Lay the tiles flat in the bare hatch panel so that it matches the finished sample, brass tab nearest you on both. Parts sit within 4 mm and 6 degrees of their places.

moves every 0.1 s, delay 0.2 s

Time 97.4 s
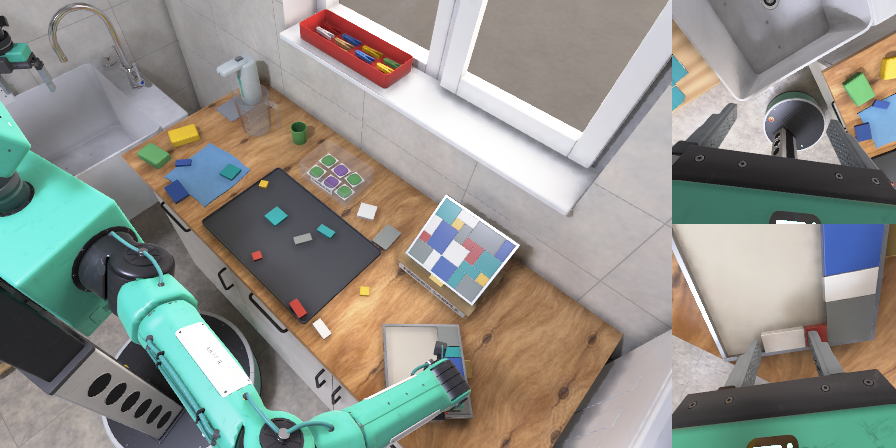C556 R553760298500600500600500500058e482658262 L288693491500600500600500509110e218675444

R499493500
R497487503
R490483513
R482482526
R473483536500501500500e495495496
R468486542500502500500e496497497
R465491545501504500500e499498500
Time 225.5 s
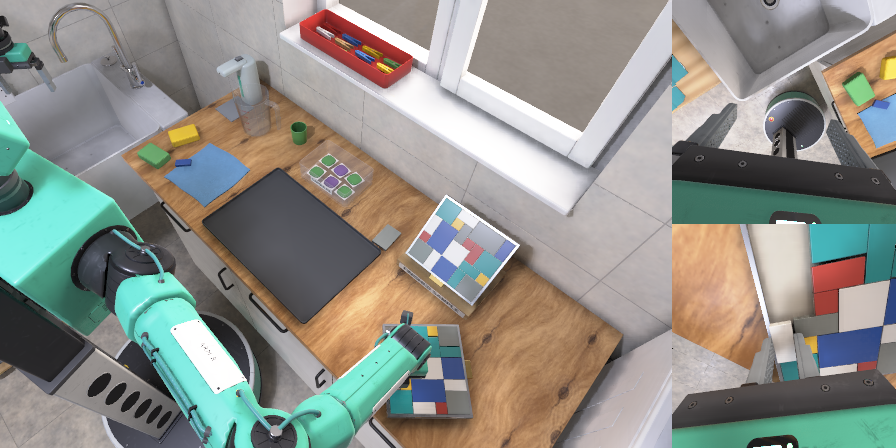C556 R537759315500600500600500500025e481653262 L288693491500600500600500509110e217674443

R499500499
hold
R500500499
R500500498
hold
hold
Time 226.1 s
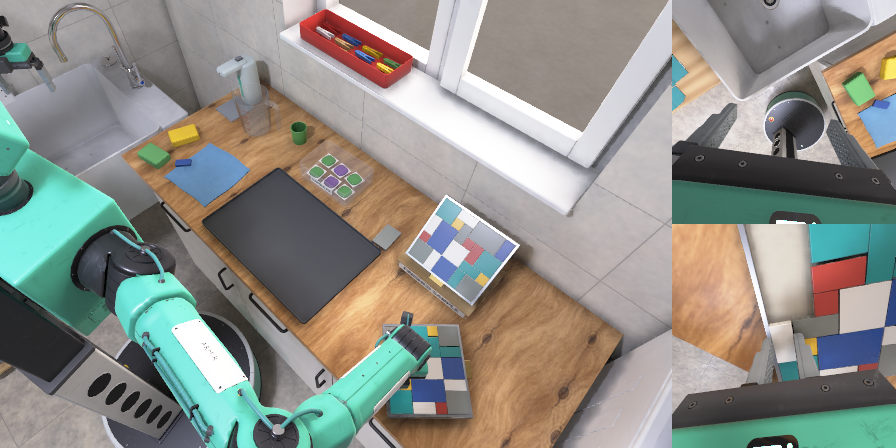C556 R537760315500600500600500500025e481653262 L288693491500600500600500509110e217674443

hold
R499499499500500499514
R499499499500500500507
R499499499500500500500
hold
hold
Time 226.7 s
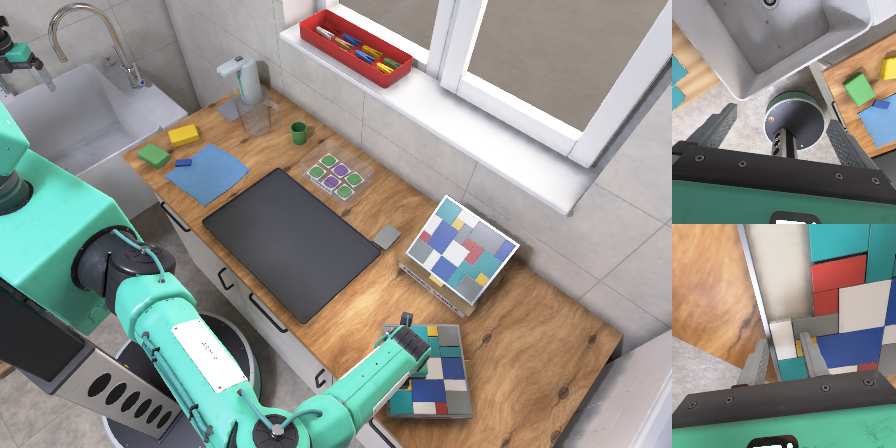C556 R537760314500600500600500500032e481653262 L288693491500600500600500509110e217674443

hold
R499494500
R498488502
R495481512500502500500
R492479524500504500503
R491482538500506500500
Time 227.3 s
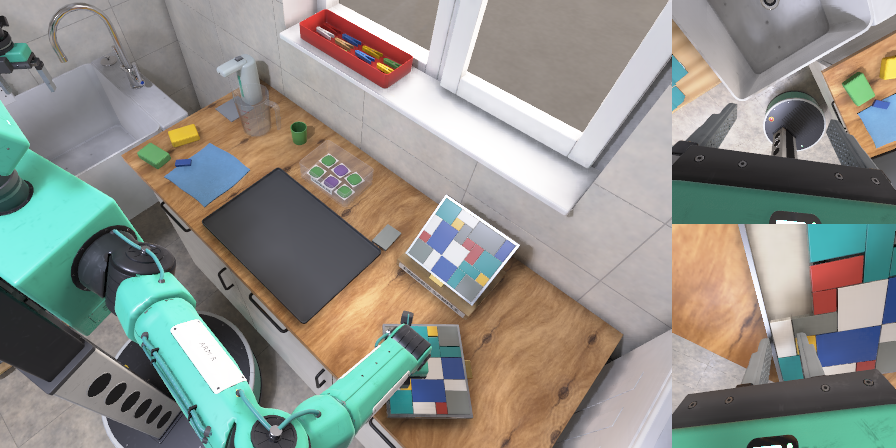C556 R537757315500600500600500499032e480652261 L288693491500600500600500509110e217674443

R491487547500509500507
R493492552500511500500e520518515
R495495552500511500505
R497497553501511500500
R497498552500511500505
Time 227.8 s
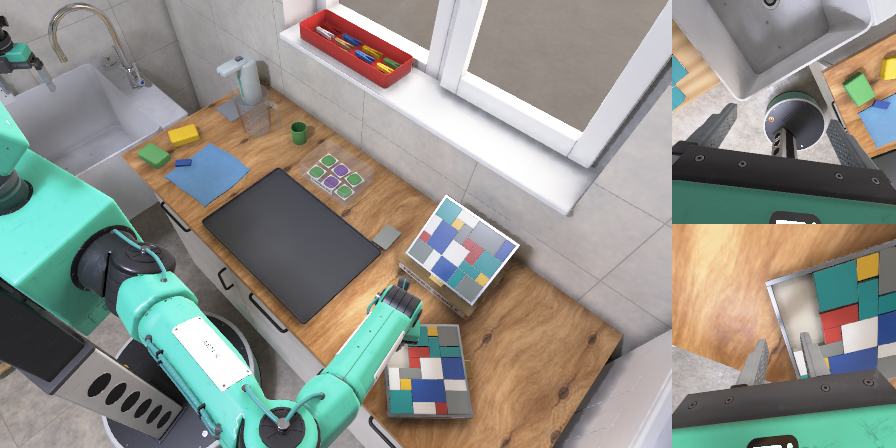C556 R533750337500600500599500485045e488658268 L288694492500600500600500509110e217674443

R499499553500511500500
R500500553500511500505
R502501553501511500500
R502501554501511500505
R503501553500511499500
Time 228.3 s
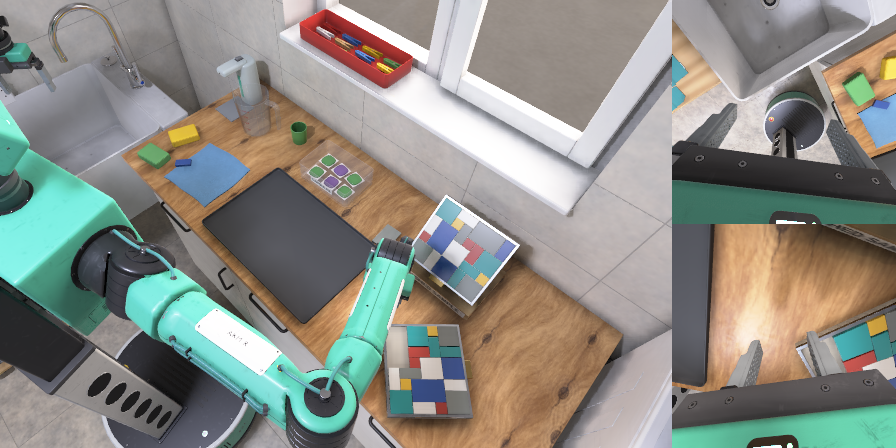C556 R533750365500600500594500465055e501672284 L288693492500600500600500509110e217674443

R504503553500511499500
R506504552500510500500e516522547
R507505551500510500500
R508506551500511499500
R507509549500511499505
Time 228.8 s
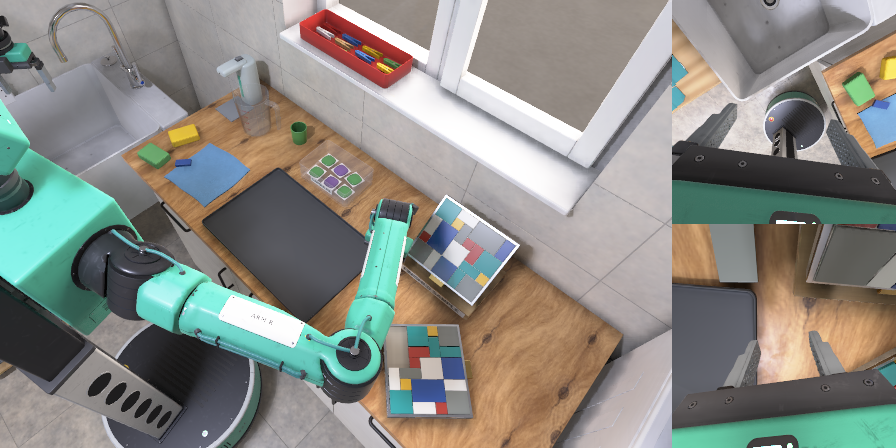C556 R535752393499600500585500448060e510684307 L288693492500600500600500509110e217673443

R507512543501508499500
R506515535501505500497
R504515520
R501513507
R500507500
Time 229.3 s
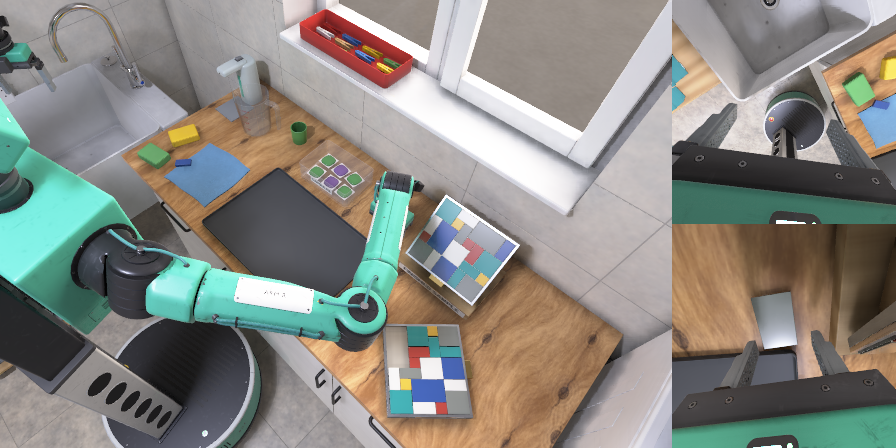C556 R539758416499600500577500436062e512693328 L288694492500600500600500509110e217673442

R500502499
hold
hold
hold
hold
R499502500
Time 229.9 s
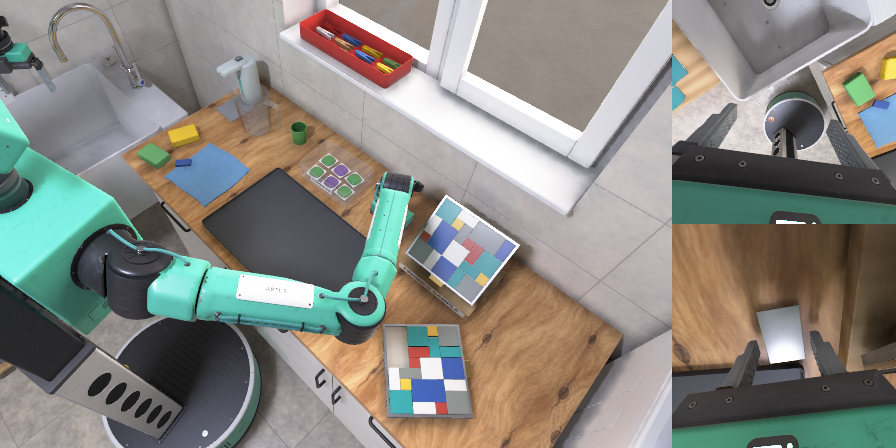C556 R540761416500600500577500436062e512694328 L288694492500600500600500509110e217673442

R498505500
R498508500
R499508500
R500507500
R500505499
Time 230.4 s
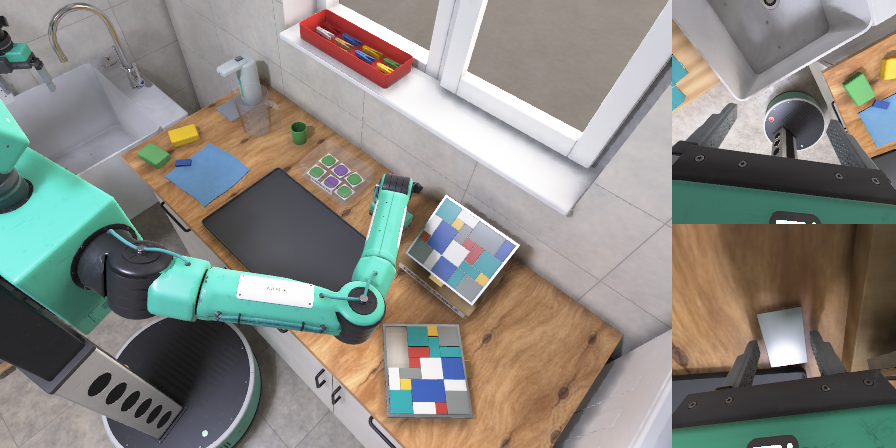C556 R539764417500600500577500436062e512695329 L288694492500600500600500509110e217673442

R500502499
hold
R500499500500501500482
hold
R499499499
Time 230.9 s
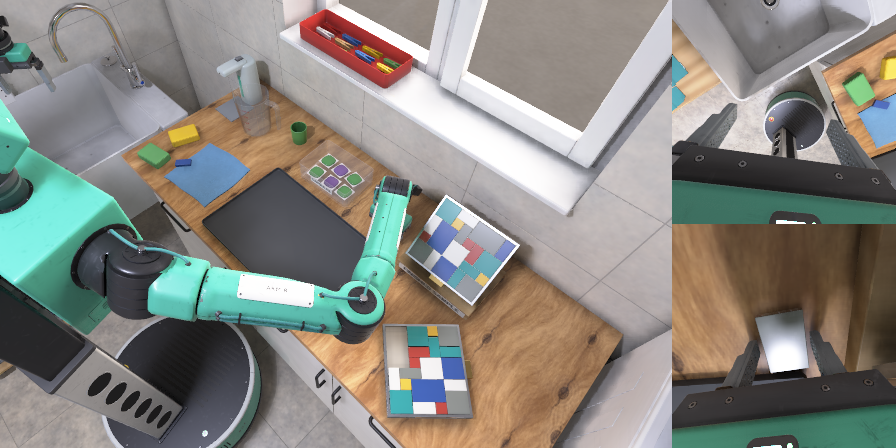C556 R539766417500600500577500436052e511696329 L288693491500600500600500509110e217673442

hold
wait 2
R500494499500500499504
R499487496500499499500
R496480485500497500500
R493476471500494501500
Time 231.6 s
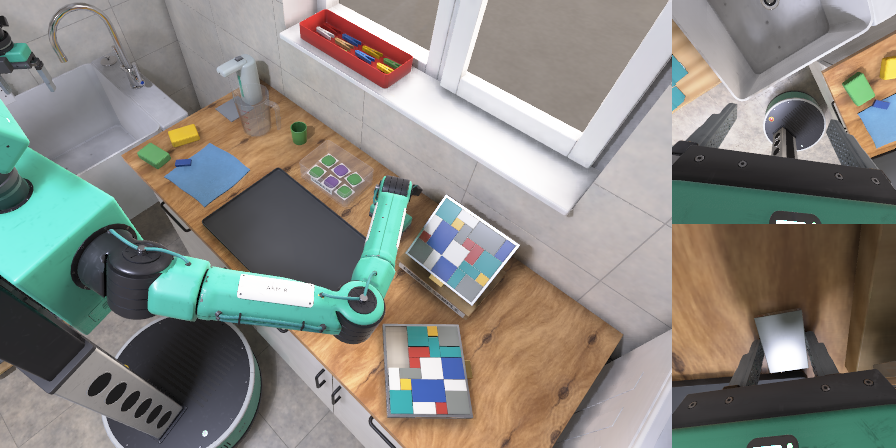C556 R539764417500600500576500436051e512695328 L288694492500600500600500509110e217673442

R492478458500490500500
R492483449500488500500
R492488443500487501500
R494490441500487501500
R495492442500486501500
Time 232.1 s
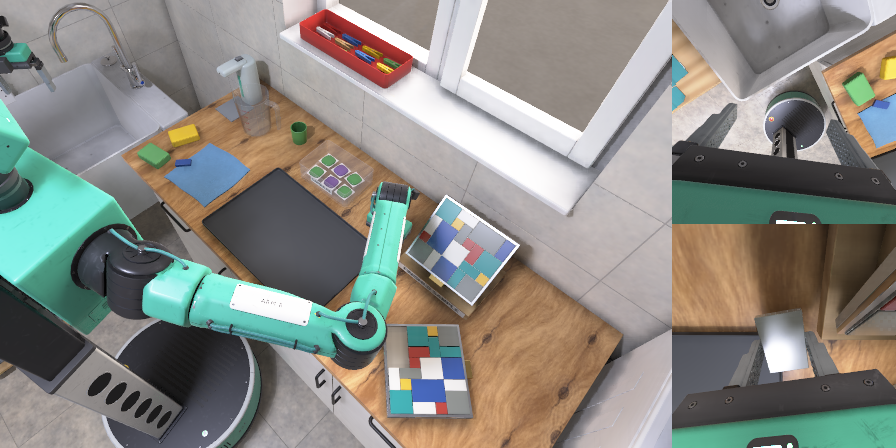C556 R536755398501600500585499448051e510685307 L288693491500600500600500509110e217673442

R497493442500486500500
R499494442500486500500
R500495441499487500500
R501496440499487501500e477474463
R503498441500487500500e475475465
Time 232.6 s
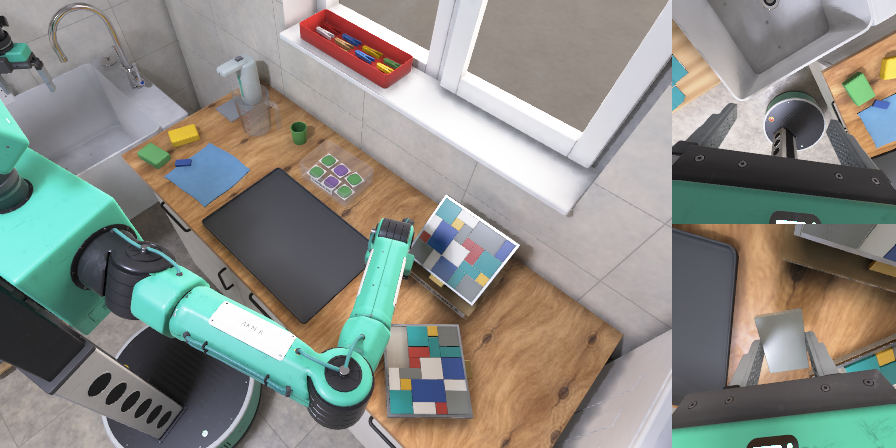C556 R534751369500600500596500471051e500670283 L288693491500600500600500509110e217673443

R506500442500486500500
R508503444500487500500
R510510452500489500500
R511515463500492500500
R507517478
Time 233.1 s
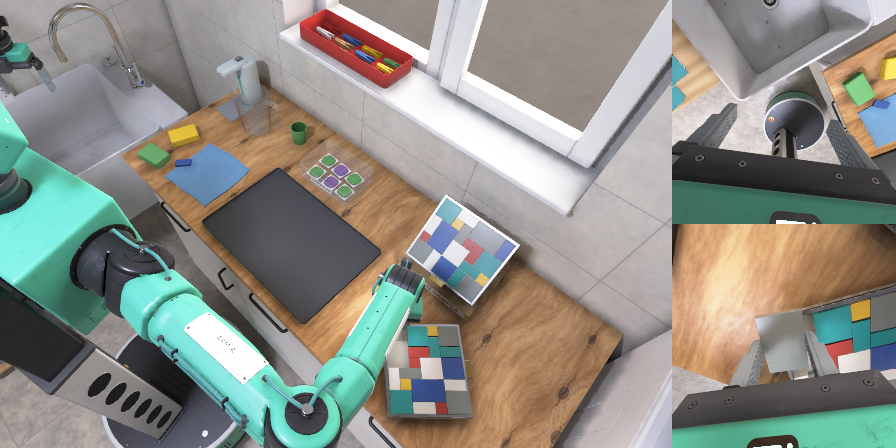C556 R537752339500600500600500494051e489658268 L288693491500600500600500509110e217673443

R503514491
R500508499
hold
hold
R499498499500499500500
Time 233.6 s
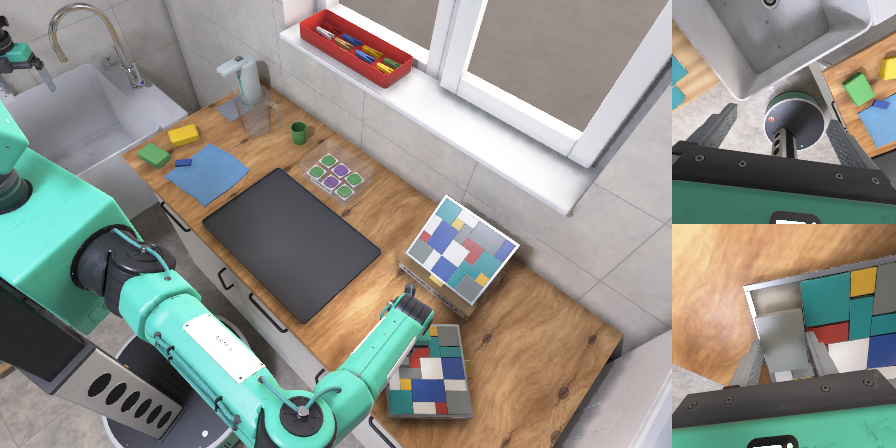C556 R540759331500600500600500499051e489658269 L288693491500600500600500509110e217673443

hold
R499499499500500500500
hold
R500500499
R501501499
hold
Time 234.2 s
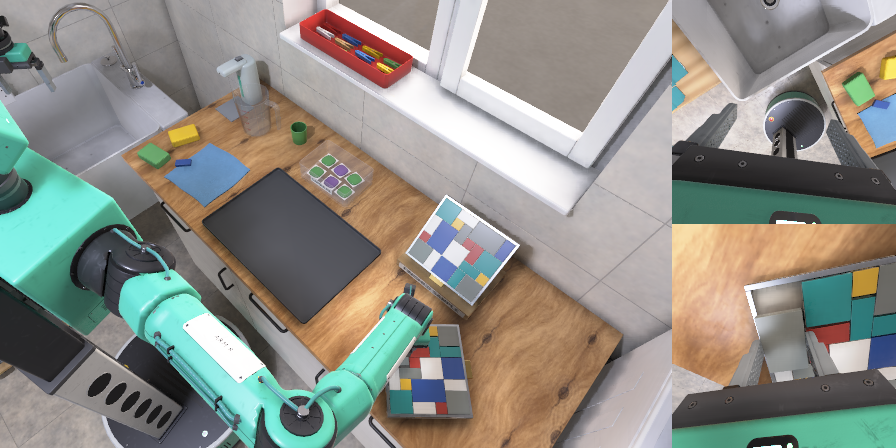C556 R540759331500600500600500499051e489658269 L288693491500600500600500509110e217673443

R500501499
R499501500
hold
R499500499
R500499498
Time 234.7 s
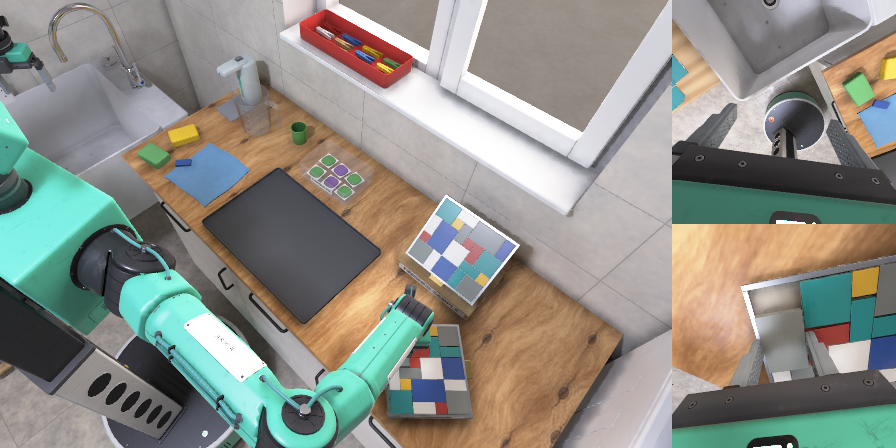C556 R540760331500600500600500499051e489658269 L288693491500600500600500509110e217673443

hold
R500499498
hold
hold
hold
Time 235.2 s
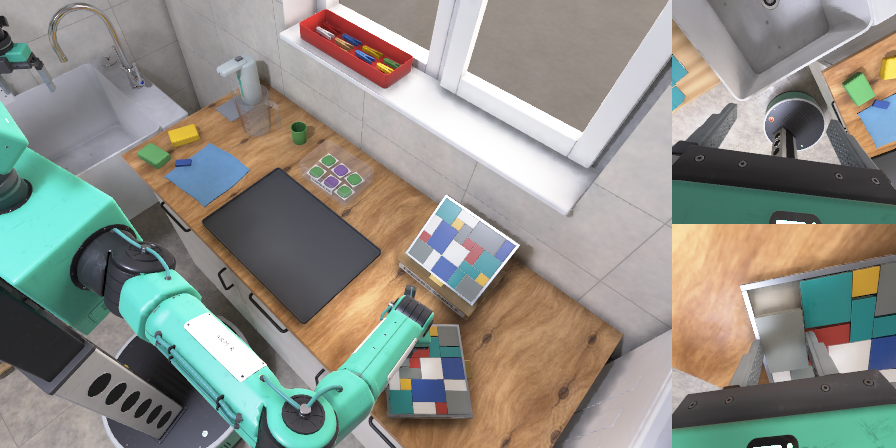C556 R541760331500600500600500500051e489658269 L288693491500600500600500509110e217673443

R499499499500500500514
R499499500500500500507
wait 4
R500499499
hold
hold
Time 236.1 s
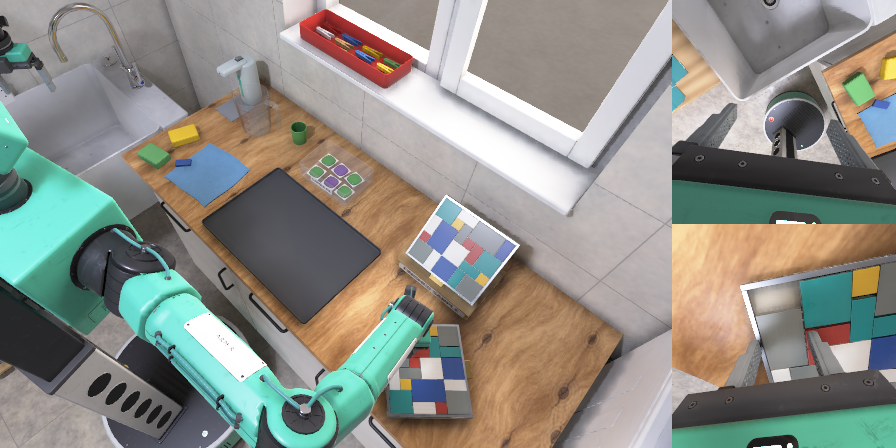C556 R541760331500600500600500499058e489658269 L288693491500600500600500509110e217673443

hold
R498493500
R496488503
R488483513
R479483524
R471485535e503506502
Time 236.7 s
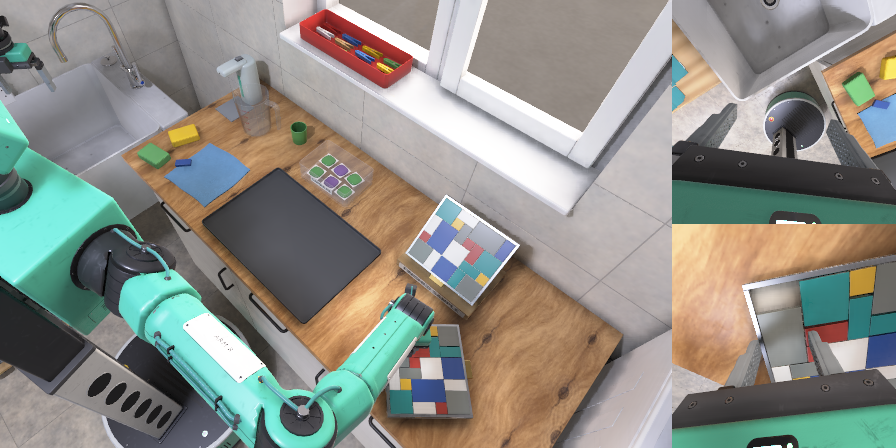C556 R540757332500600500600500499058e488657268 L288693491500600500600500509110e217673443

R466488540
R463491543
R462493542500499500500
R461494543
R461494543
